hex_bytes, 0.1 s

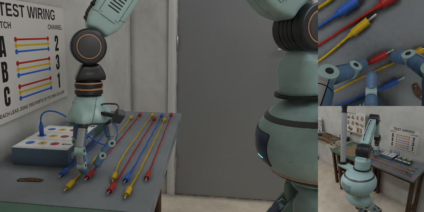R -150 278 681, 0 100 -5, -93 -2 -37, 29, tips 0 -14 147, 34 20 147, -11 7 147. Base. Camera 308, 0 22 98, 100 0 0

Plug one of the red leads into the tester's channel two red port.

80280582F800800800CCB800800800800800800800800800800800800
